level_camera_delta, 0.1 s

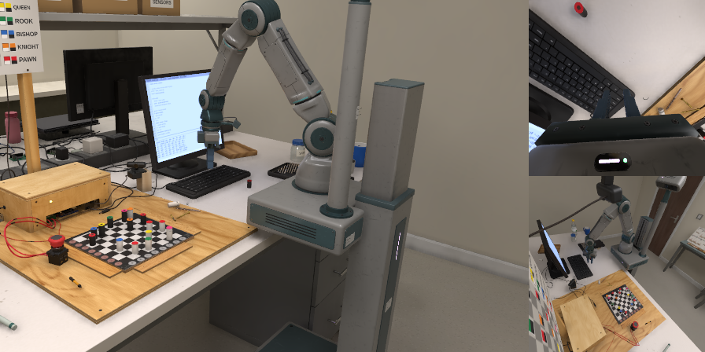R -161 520 1613, -1 100 -1, 19 0 -98, 23. Base. Camera 622, 2 33 95, 100 -6 0

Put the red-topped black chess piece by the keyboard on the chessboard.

R542500537501500500500 B500500500
